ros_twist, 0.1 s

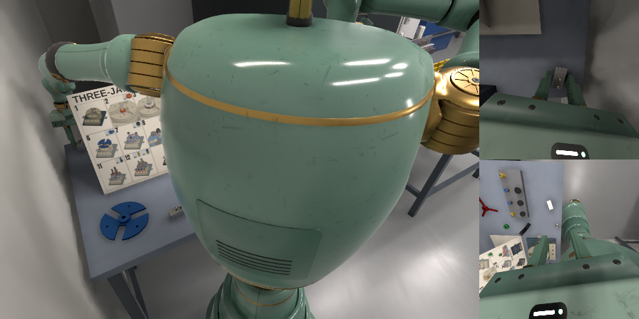R 312 -57 322, 0 -1 -100, -48 -88 1, 43. L 211 731 29, -17 -10 -98, -54 84 1, 29. Base. Camera -406 -54 685, 71 23 -67, 30 -95 0

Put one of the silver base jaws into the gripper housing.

right_twist: {linear: {x: 0.000, y: 0.000, z: 0.000}, angular: {x: 0.00, y: 0.00, z: 0.00}}
right_gripper: {position: 0.043}
left_twist: {linear: {x: -0.006, y: 0.001, z: -0.006}, angular: {x: 0.00, y: 0.00, z: 0.00}}
left_gripper: {position: 0.000}
cmd_vel: {linear: {x: 0.000, y: 0.000}, angular: {z: 0.00}}
